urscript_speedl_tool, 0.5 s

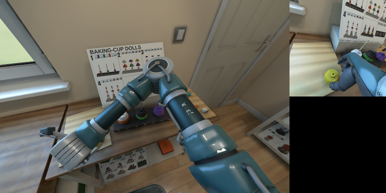R -235 451 210, -33 94 9, 25 0 97, 44, tips 15 7 125, 15 88 126, 6 44 75, -10 40 66, -22 39 59. Base. Head -14 43. Camera 1282, 0 68 73, 100 0 0

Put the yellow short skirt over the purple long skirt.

speedl(in_tool([-0.016, -0.005, 0.054, 0.00, 0.00, 0.00]), a=5)
rq_move(138)
set_thumb([0.000, 0.000, 0.000])
set_index([0.000, 0.000, 0.000])
set_middle([0.000, 0.000, 0.000])
set_ring([0.000, 0.000, 0.000])
set_little([0.000, 0.000, 0.000])
set_base([0.000, 0.000, 0.000])
set_head([0.00, 0.00])
